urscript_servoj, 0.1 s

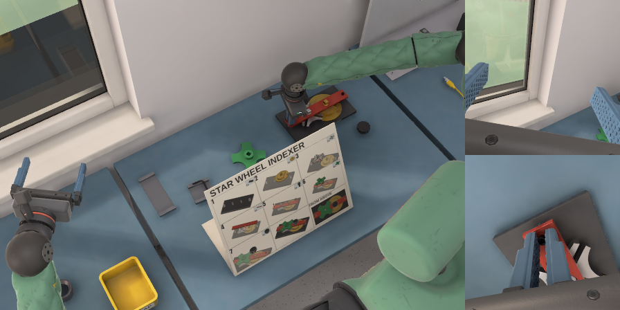R joints 90 43 -108 102 -94 72 -16, 774 -196 54, 0 0 -100, 97 -25 0, 9. L joints 5 64 31 119 -79 49 -20, 661 534 537, 82 -57 -7, -57 -81 -10, 110. Torso joints 733. Base. Camera -133 554 1647, 47 -27 -84, -52 -85 -1
servoj([1.5770, 0.7539, -1.8916, 1.7748, -1.6406, 1.2497, -0.2879]) # right
rq_move(235) # right
servoj([0.0897, 1.1224, 0.5473, 2.0844, -1.3733, 0.8538, -0.3577]) # left
rq_move(0) # left
set_torso([0.733])
set_base([0.000, 0.000, 0.0000])

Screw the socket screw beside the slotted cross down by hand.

servoj([1.5746, 0.7556, -1.8858, 1.7773, -1.6437, 1.2572, 0.2022]) # right
rq_move(254) # right
servoj([0.0910, 1.1239, 0.5471, 2.0840, -1.3726, 0.8539, -0.3570]) # left
set_base([0.000, 0.000, -0.0002])
